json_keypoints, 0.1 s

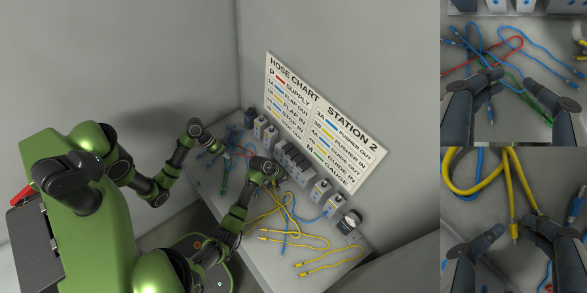R 624 8 24, 1 2 -100, -90 43 0, 24, tips 0 -21 146, 12 20 147, -12 20 147. L 514 224 142, 47 0 -88, -8 -100 -4, 25, tips 0 21 145, 12 -21 147, -12 -21 147. Base. Camera 212 -380 1277, 22 48 -85, 83 -54 -10
{"right": {"points": [623.5, 5.6, 143.7, 644.3, -1.1, 23.7, 604.7, 17.6, 23.8], "thumb": [0.0, -21.1, 145.5], "index": [11.5, 19.7, 146.7], "middle": [-11.5, 19.7, 146.7]}, "left": {"points": [458.0, 224.1, 247.5, 512.6, 201.6, 140.6, 516.1, 246.5, 142.5], "thumb": [0.0, 21.5, 145.2], "index": [11.5, -20.7, 146.5], "middle": [-11.5, -20.7, 146.5]}, "base": [0.0, 0.0, 0.000]}

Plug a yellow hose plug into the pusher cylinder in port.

{"right": {"points": [623.7, 5.4, 135.9, 644.6, -1.4, 15.9, 605.0, 17.6, 16.0], "thumb": [0.0, -20.8, 145.4], "index": [11.5, 19.8, 146.7], "middle": [-11.5, 20.2, 146.6]}, "left": {"points": [457.8, 223.8, 247.6, 512.5, 201.6, 140.7, 515.9, 246.2, 142.6], "thumb": [0.0, 22.0, 145.3], "index": [11.5, -21.4, 146.6], "middle": [-11.5, -21.4, 146.6]}, "base": [0.0, -0.2, 0.000]}
